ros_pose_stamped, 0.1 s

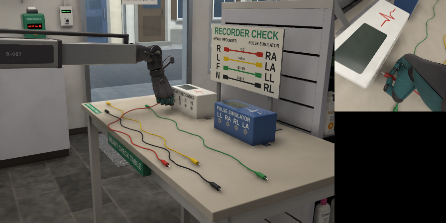R 867 160 871, 24 46 -85, 2 -88 -47, 0, tips 18 36 104, 19 59 105, 7 33 76, -8 30 68, -18 31 61. Base. Camera 173 -1234 1270, 43 86 -27, 89 -45 0
pose: {position: {x: 0.8670, y: 0.1599, z: 0.8712}, orientation: {x: -0.962, y: 0.020, z: -0.122, w: 0.244}}
gripper: {position: 0.0000}
thumb: {thumb_x: 0.0180, thumb_y: 0.0364, thumb_z: 0.1038}
index: {index_x: 0.0187, index_y: 0.0585, index_z: 0.1046}
middle: {middle_x: 0.0071, middle_y: 0.0327, middle_z: 0.0759}
ring: {ring_x: -0.0083, ring_y: 0.0298, ring_z: 0.0684}
little: {little_x: -0.0175, little_y: 0.0312, little_z: 0.0609}
base: {forward: 0.0000, left: 0.0000, turn_left: 0.000}

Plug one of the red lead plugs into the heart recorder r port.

pose: {position: {x: 0.8722, y: 0.1599, z: 0.8709}, orientation: {x: -0.962, y: 0.021, z: -0.123, w: 0.244}}
thumb: {thumb_x: 0.0180, thumb_y: 0.0379, thumb_z: 0.1026}
index: {index_x: 0.0198, index_y: 0.0550, index_z: 0.1030}
middle: {middle_x: 0.0070, middle_y: 0.0328, middle_z: 0.0761}
ring: {ring_x: -0.0083, ring_y: 0.0288, ring_z: 0.0684}
little: {little_x: -0.0165, little_y: 0.0312, little_z: 0.0629}
